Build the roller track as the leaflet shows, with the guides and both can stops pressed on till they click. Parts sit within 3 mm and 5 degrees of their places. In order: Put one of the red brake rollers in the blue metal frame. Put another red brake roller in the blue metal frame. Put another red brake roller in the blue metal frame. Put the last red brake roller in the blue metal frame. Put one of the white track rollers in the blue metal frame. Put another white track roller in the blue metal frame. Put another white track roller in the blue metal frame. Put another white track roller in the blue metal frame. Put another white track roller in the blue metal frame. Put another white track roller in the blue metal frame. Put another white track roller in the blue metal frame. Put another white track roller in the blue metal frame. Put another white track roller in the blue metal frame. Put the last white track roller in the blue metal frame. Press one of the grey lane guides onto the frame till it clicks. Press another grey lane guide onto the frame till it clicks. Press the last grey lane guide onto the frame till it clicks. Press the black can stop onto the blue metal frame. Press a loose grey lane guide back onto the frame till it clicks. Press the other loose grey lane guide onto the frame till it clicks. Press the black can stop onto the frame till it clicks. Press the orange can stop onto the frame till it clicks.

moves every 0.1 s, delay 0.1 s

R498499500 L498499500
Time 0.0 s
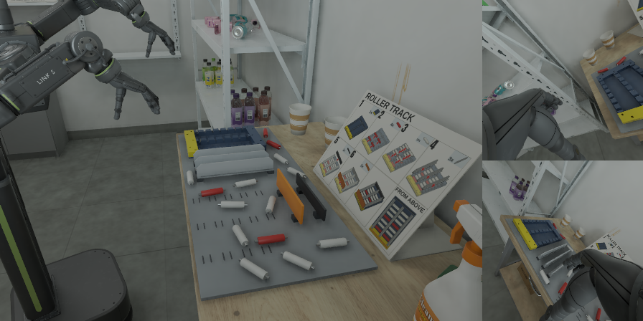C527 R432571460500600500585500553081t513490603i518589604m503589605r489590602l476588586e361561405 L428552571500600500415500447081t513510603i518411604m503410605r489410602l476412586e351507610

B503497497
B510490490
B520481480
R504502499 B528472471
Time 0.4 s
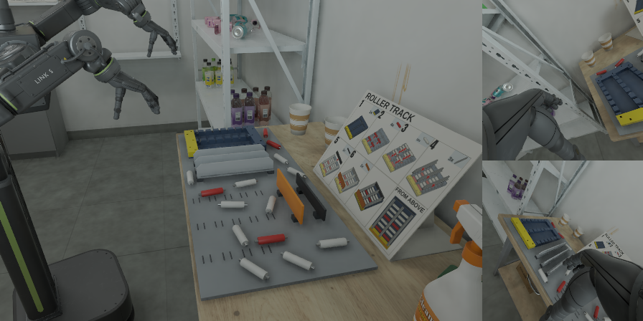C527 R434570455501600500586499550081t513490603i518589604m503589605r489590602l476588586e364561402 L433552567500600500414500450081t513510603i518411604m503410605r489410602l476412586e360508607

B535465464
B541460459
L501500499 B543457456
B543456456
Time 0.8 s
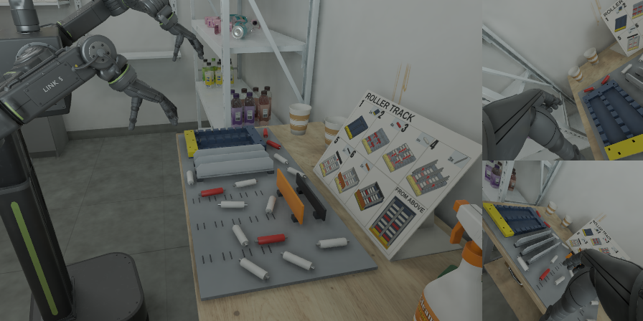C527 R452571434500600500592500540081t513490603i518589604m503589605r489590602l476588586e373561391 L464552545500600500408500460081t513510603i518411604m503410605r489410602l476412586e394508595

B541458459
B536463463
B530470469
B522479478
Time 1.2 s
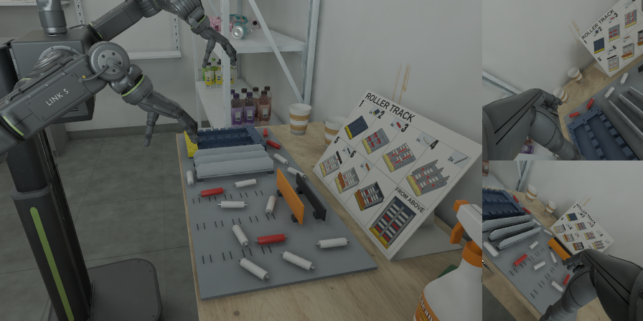C527 R463571414500600501595500530081t513490603i518589604m503589605r489590602l476588586e379561381 L487553523499600500405500470081t513510603i518411604m503410605r489410602l476412586e418507583

B512488487
hold
hold
hold
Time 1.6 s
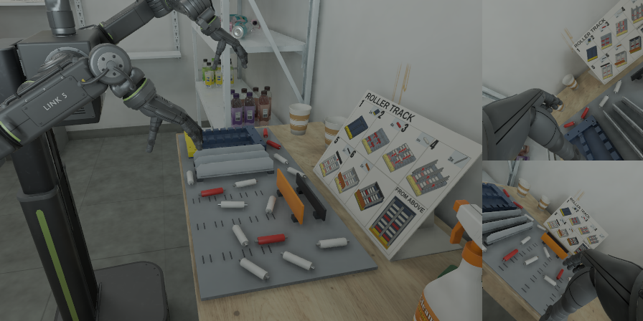C527 R464570409500600500596500527081t513490603i518589604m503589605r489590602l476588586e381561377 L492552517500600500404500473081t513510603i518411604m503410605r489410602l476412586e429507577

hold
hold
hold
hold
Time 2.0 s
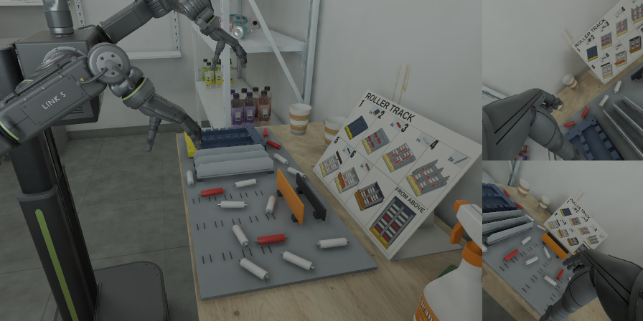C527 R465571408500600501596500527081t513490603i518589604m503589605r489590602l476588586e382561377 L493552517500600500404500473081t513510603i518411604m503410605r489410602l476412586e429508576

hold
hold
Rr500499500
Ri501500500r500485501l500495502
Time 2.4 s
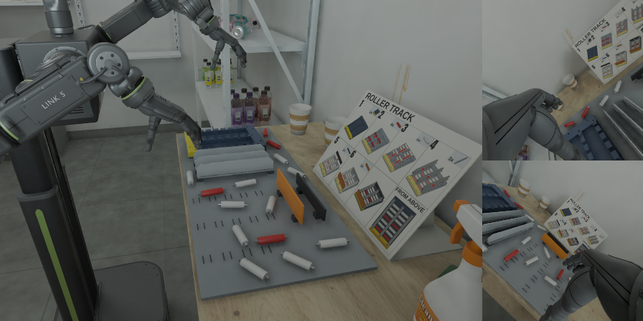C527 R464571409500600500596500527081t513490603i518589604m503589605r489590602l476588586e381561377 L492552517500600500404500473081t513510603i518411604m503410605r489410602l476412586e429507576

Ri502500500m501500500r500459492l503472506
Rm502500500r502448467l506450491
Rr502465458l505453466
Rr501487465l502475462
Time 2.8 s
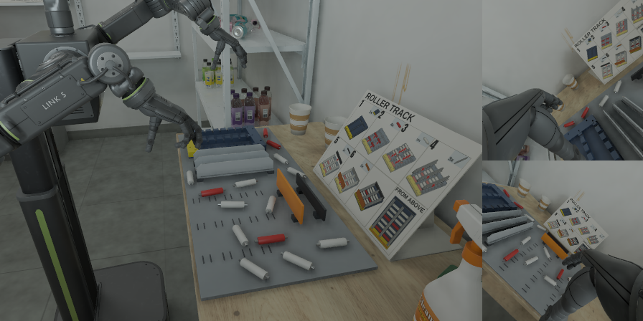C527 R465571409500600501596500527081t513490603i520589604m505589605r491535572l481536576e382561377 L492552517500600500404500473081t513510603i518411604m503410605r489410602l476412586e429507576

Rr501499484l501497475
Rl500502493
Rr500500498l501500498 L498500501
Rl501500498 L493501510500500499500e492492506
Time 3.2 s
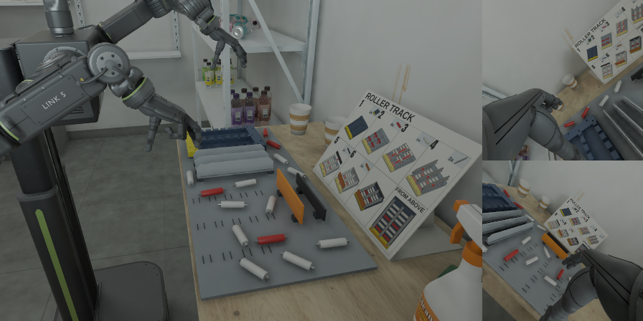C527 R465571409500600501596500527081t513489603i520589604m505589605r492534556l482532552e382561377 L492552517500600500404500473081t513510603i518411604m503410605r489410602l476412586e429507576

L486502521500500498500e482483515
L477503537501500497500e468473526
L469504550501500496500e456467533
L462505562501500496500e447471541
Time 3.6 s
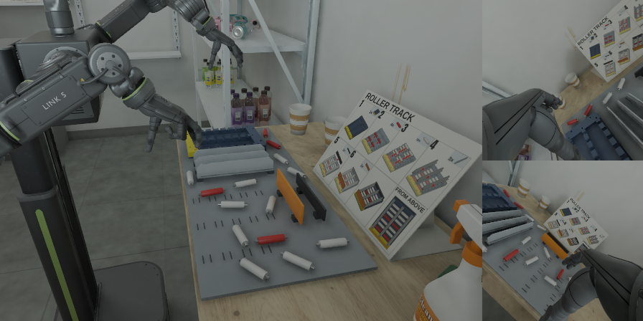C527 R465571409500600501596500527081t513489603i520589604m505589605r491534556l482533550e382561377 L488553524502600501404503473081t513510603i518411604m503410605r489410602l476412586e425503580

L459506568501500496500e444484549
L457506570501500496500
L456507571502500496500
L456507571502500495500
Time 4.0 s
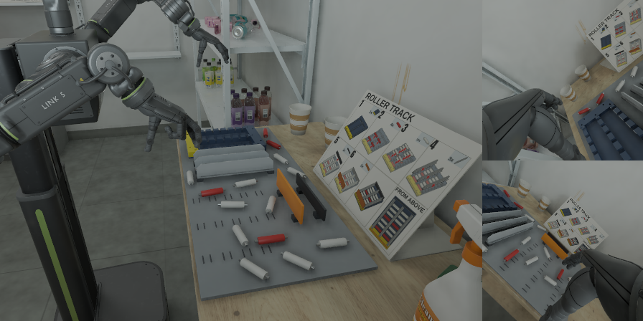C527 R465571409500600501596500527081t513489603i520589604m505589605r491534556l482533550e381561377 L476555546508600502404508474081t513510603i518411604m503410605r489410602l476412586e407497596

L456507572502500495500
L456506571502500495500
L457505571502499495500
L457506571503499495500
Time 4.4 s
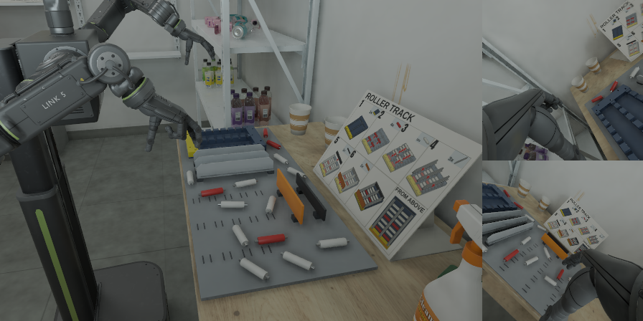C527 R465571409500600501596500527081t513489603i520589604m505589605r491534556l482533550e382561377 L461557572515599503405516474081t513510603i518411604m503410605r489410602l476412586e380511620

L457506571503499495500
L457506570502500495500
L457507570502500496500
L457507571502500496500e434587492
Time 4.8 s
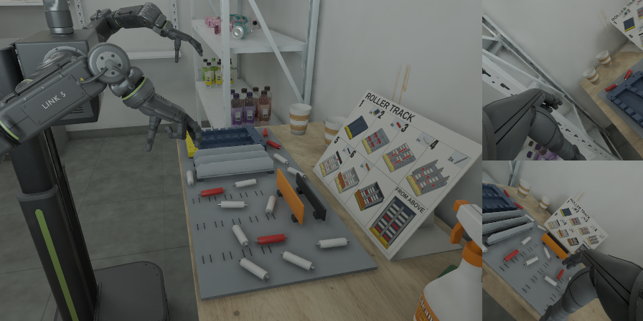C527 R465571409500600501596500527081t513489603i520589604m505589605r491534556l482533550e382561377 L448559594522598505406522474081t513510603i518411604m503410605r489410602l476412586e355539628

L458507572503499496500e440575482
L458507571503499496500e443555475
L459506568503499496500e449541473
L463505559503499496500
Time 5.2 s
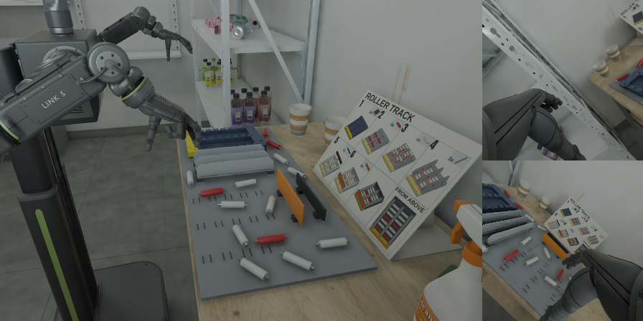C527 R465570409500600501596500527081t513489603i520589604m505589605r491534556l482533550e382560377 L436561616527596506407528475081t513510603i518411604m503410605r489410602l476412586e337560622

L470503548
L480502532502498498500
hold
hold
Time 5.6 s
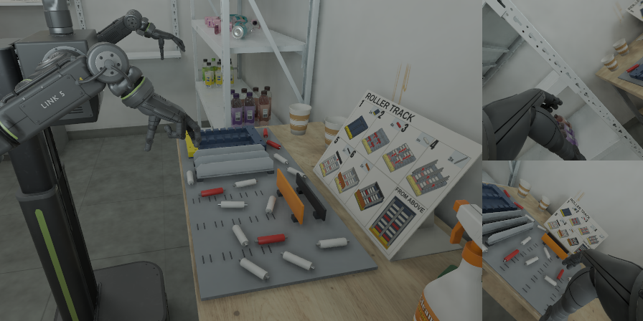C527 R464570409500600500596500527081t513489603i520589604m505589605r491534556l482533550e382561377 L429562628530595508408531475081t513510603i518411604m503410605r489410602l476412586e330565617

hold
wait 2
R500500500
R501501501501500500500
R502503502502500500500
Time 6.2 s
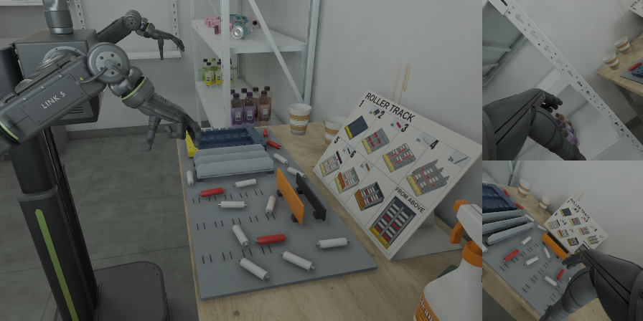C527 R465571409500600501596500527081t513489603i520589604m505589605r491534556l482533550e382560376 L428562629530595509408531474081t513510603i518411604m503410605r489410602l476412586e329565616

R504505504504501500500e504508501
R506508507505501500500e508513502
R508510510507501500500e511517503
R511512514509501500500e512518503
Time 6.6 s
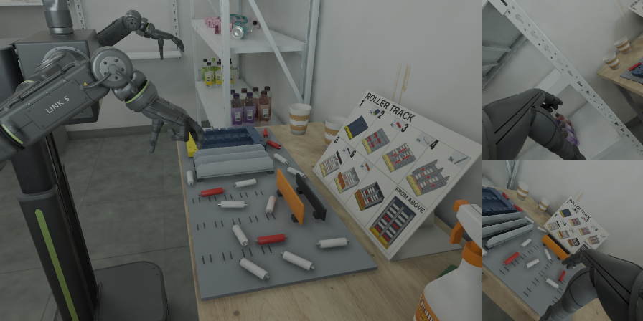C527 R466572411500600505597499526081t513489603i520589604m505589605r491534556l482533550e383562377 L428562629530595509408531474081t513510603i518411604m503410605r489410602l476412586e329565616

R513514518511501500500e516521505
R516515523512501501500e520524505
R518516528513500501500e524526507
R521516534513499501500e528526508
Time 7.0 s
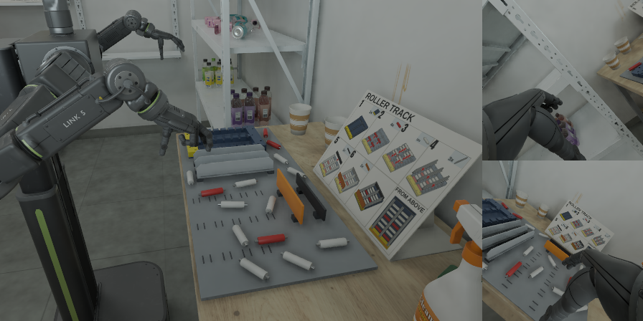C527 R470577417499599517597496525081t513489603i520589604m505589605r491534556l482533550e387569378 L428562629530595509408531474081t513510603i518411604m503410605r489410602l476412586e329565616

R522514540513498501500e531526510
R523513545513498501500e535526512
R524510551513497501500e539524514 L499500500
R524508556513496501500e543521515
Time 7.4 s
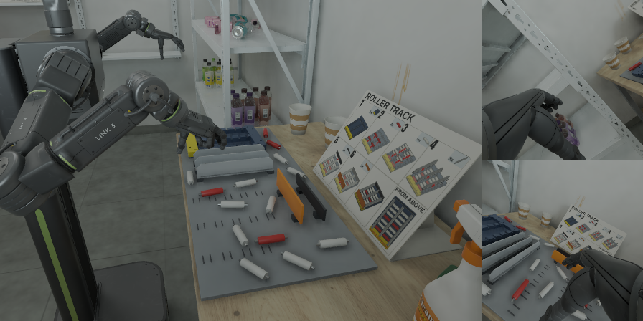C527 R478582430497595530596494526081t513489603i520589604m505589605r491534556l482533550e397577381 L428562629530595509408531474081t513510603i518411604m503410605r489410602l476412586e329565616

R523505561511494501500e546517517
R521502564510493501500e549513518
R519499566508493500500e550507520
R516497566506493500500e551502521
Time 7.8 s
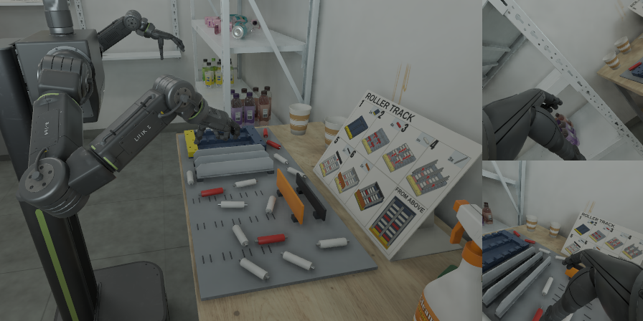C527 R486584453493591542594493532081t513489603i520589604m505589605r491534556l482533550e416583387 L428562629530595509408531474081t513510603i518411604m503410605r489410602l476412586e329565616

R513495565503493499500e550496521
R510494563501493499500e550489520
R508494559499494498500e547483519
R506495553497495497500e544476517
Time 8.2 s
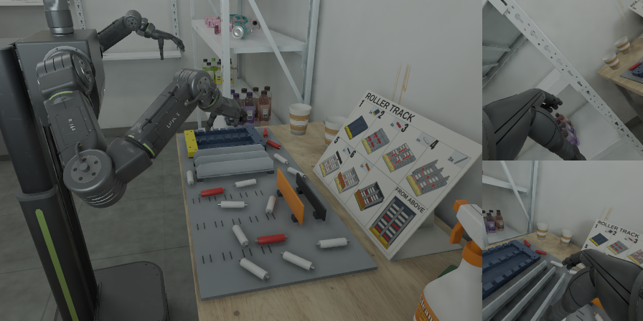C527 R491582474489590542592492539081t513489603i520589604m505589605r491534556l482533550e433580393 L428562629530595509408531474081t513510603i518411604m503410605r489410602l476412586e329565616

R505496547495496496500e540471515
R505497539493497495500e536466513
R506499531492499495500e532462512
R508500523491501494500e527462510
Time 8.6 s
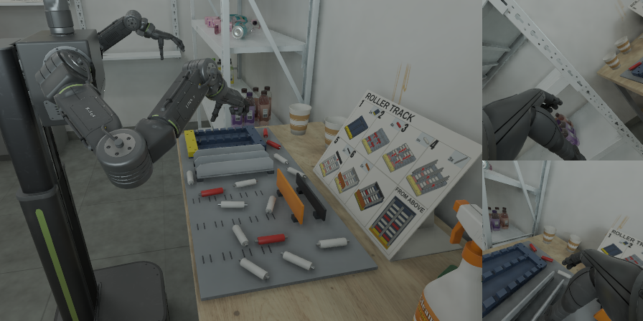C527 R493582486491593536590492543081t513489603i520589604m505589605r491534556l482533550e443573397 L428562629530595509408531474081t513510603i518411604m503410605r489410602l476412586e329565616

R510501514491503494500e521460506
R512501507490504493500e517459505
R513502500490505493500e513458504
R515501494491506493500e509460503
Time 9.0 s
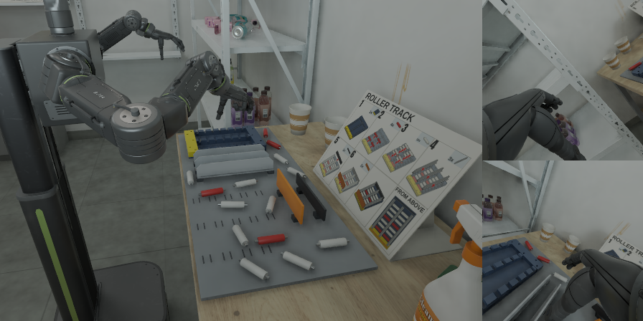C527 R497583491499597524591490541081t513489603i520589604m505589605r491534556l482533550e452557400 L428562629530595509408531474081t513510603i518411604m503410605r489410602l476412586e329565616

R516501489491506493500e505463500
R516500485492507493500e503467499
R516499482492507494500e500469499 Le499499500
R515498481493507494500e499472500
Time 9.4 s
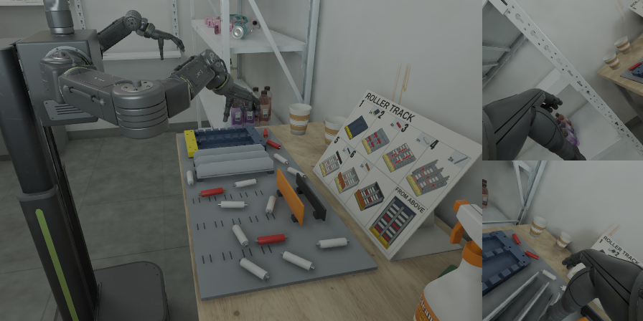C527 R503583487508599515593487536081t513489603i520589604m505589605r491534556l482533550e453546400 L428562629530595509408531474081t513510603i518411604m503410605r489410602l476412586e329565616

R514497480494507495500e497474498
R513497481495507495500e497478499
R511497482496506496500e497484499
R509497485497505496500e497486499
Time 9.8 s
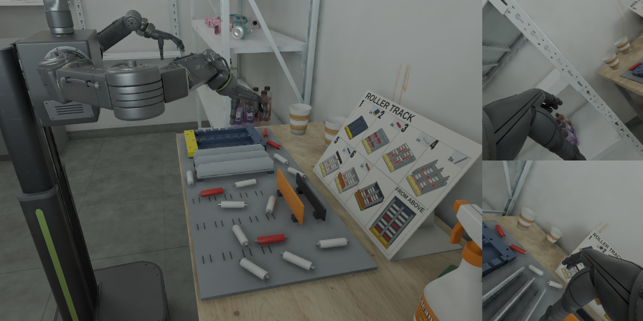C527 R507583482514599509594484530081t513489603i520589604m505589605r491534556l482533550e452540400 L428562629530595509408531474081t513510603i518411604m503410605r489410602l476412586e329565616

R506497488497504497500e497488498
R503498492
R501498495
hold
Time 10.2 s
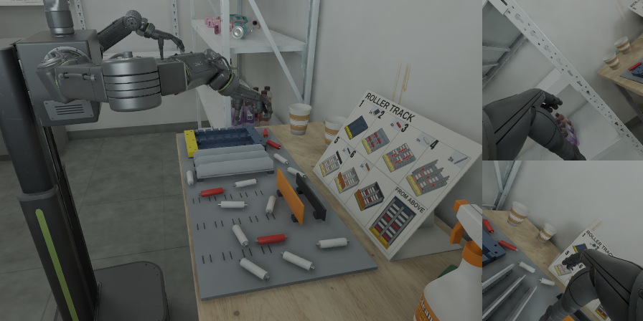C527 R509582478517598505595482527081t513489603i520589604m505589605r491534556l482533550e451536399 L428562629530595509408531474081t513510603i518411604m503410605r489410602l476412586e329565616

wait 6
R498499499
hold
hold
hold
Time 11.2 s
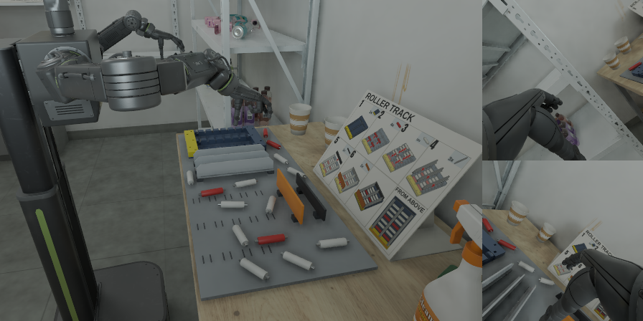C527 R509582477517598505595482526081t513489603i520589604m505589605r491534556l482533550e451535399 L428562629530595509408531474081t513510603i518411604m503410605r489410602l476412586e329565616

R503504506500499500500t500501500i500497501m500499500
R507509515500497501500t500506501i500491501m500493500
R514516528499493503500t500511501i500486501m500488500
R519522539499491504500t500515501i500488500m500488500
R525529551498488505500t500513500i500490500m500488500
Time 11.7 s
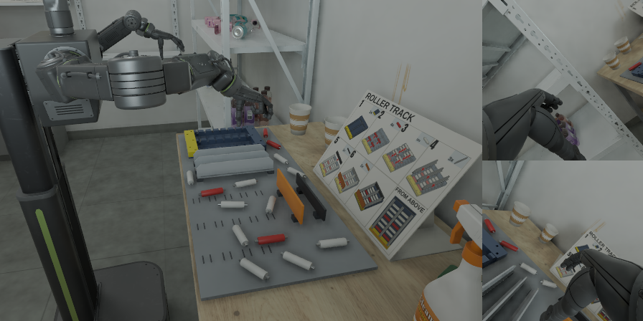C527 R511584482515599505594484529073t513496604i520579606m505582605r491534556l482533550e454536403 L428562629530595509408531474081t513510603i518411604m503410605r489410602l476412586e329565616

R528534560498487505500t500512500i500489500m500488500e534506558
R530537564498486506500t500513500i500489500m500488500
R531539566498486505500t500505500i500496500m500493500
R531541566498486505500t500503500i500496500m500495500
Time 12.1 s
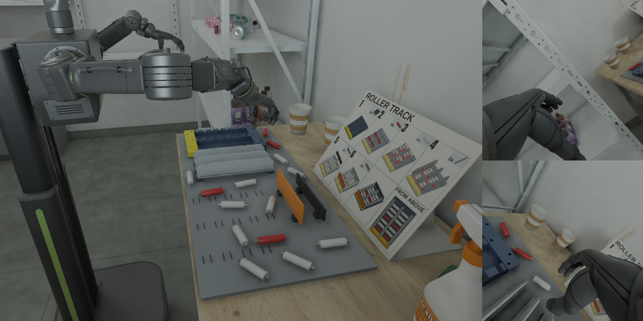C527 R520594499508600504590491542041t513512605i520565606m505567605r491534556l482533550e465537420 L428562629530595509408531474081t513510603i518411604m503410605r489410602l476412586e329565616

R530542564498487504500i500499500m500499500
R527540557498489503500t500508499i500494499m500496499r500500499l500500499
R522536547499491502500t500501500i500499500m500498500r501500500l500501500
R515530532t500505499i500497499m500497499
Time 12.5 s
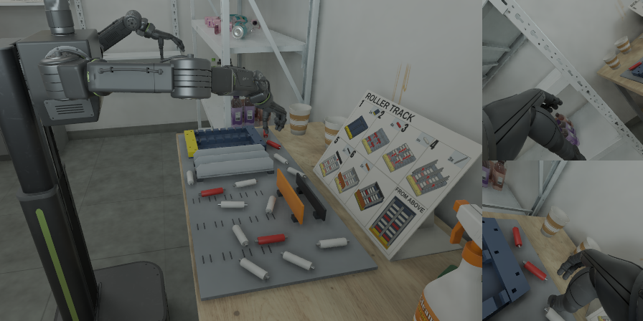C527 R530608520501600501583499556032t513517604i520561605m505562605r491534555l482533550e472545444 L428562629530595509408531474081t513510603i518411604m503410605r489410602l476412586e329565616

R508525518500497499500t500499500i500501500m500500501l500500501
R503516508r499500500
Rm500501500
hold
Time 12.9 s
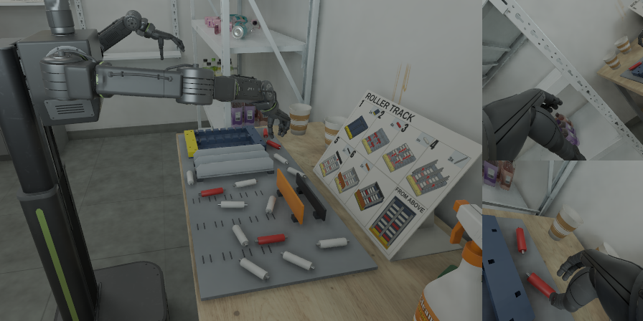C527 R534617528500600500580500560030t513518604i520560605m505561606r492534555l482533550e472553457 L428562629530595509408531474081t513510603i518411604m503410605r489410602l476412586e329565616

hold
hold
R498506500
R496513501
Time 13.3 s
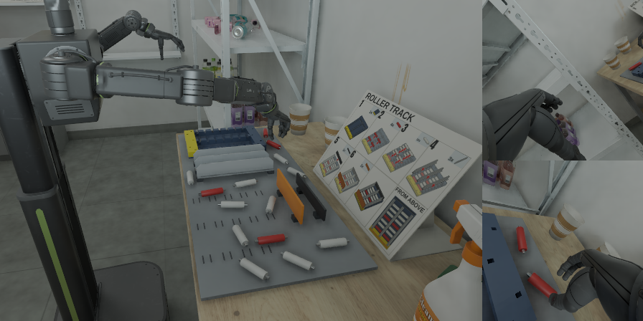C527 R535618529501600500580499560030t513518604i520560605m505561605r491534555l482533551e472553457 L428562629530595508408531474081t513510603i518411604m503410605r489410602l476412586e329565616

R496519502e498509508
R497521501e498511509
R498517500e499509509
R499513499
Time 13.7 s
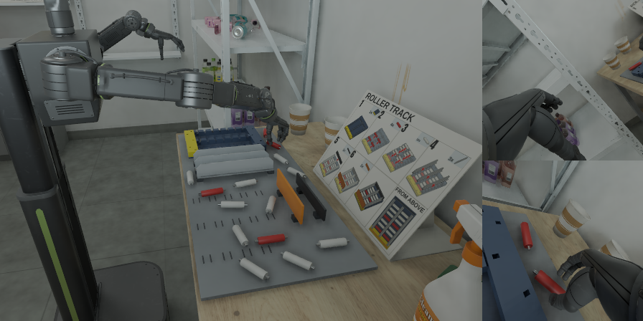C527 R534624529500600500580500560030t513518604i520560605m505561605r491534555l482533551e471557459 L428562629530595508408531474081t513510603i518411604m503410605r489410602l476412586e329565616

hold
hold
hold
hold
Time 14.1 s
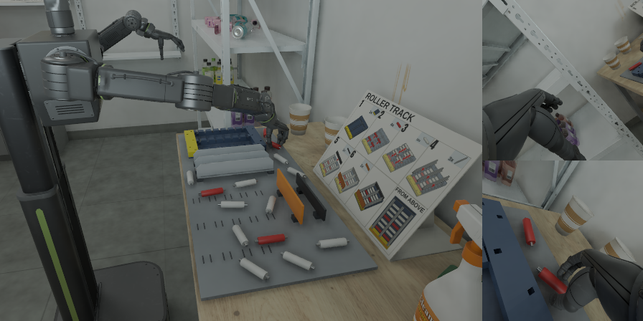C527 R534626529501600500580499560030t513518604i520560605m505561605r491534555l482533551e471558460 L428562629530595509408531474081t513510603i518411604m503410605r489410602l476412586e329565616

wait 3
R499499498
hold
hold
Rt500504500i500496500m500496500
hold
R499500498t500504500i500496500m500496500
Rt500504500i500496500m500496500
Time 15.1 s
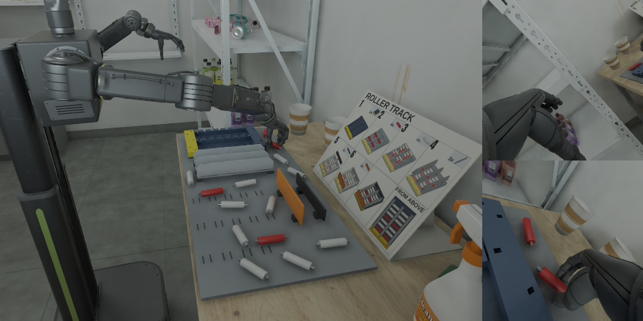C527 R534626529501600500580499560024t513521604i520557605m505558605r491534555l482533551e471558460 L428562629530595508408531474081t513510603i518411604m503410605r489410602l476412586e329565616

Ri500496500m500496500
R499499499t500503500i500496500m500496500
Rt500503500i500495500m500496500
Rt500501500i500497500m500496500
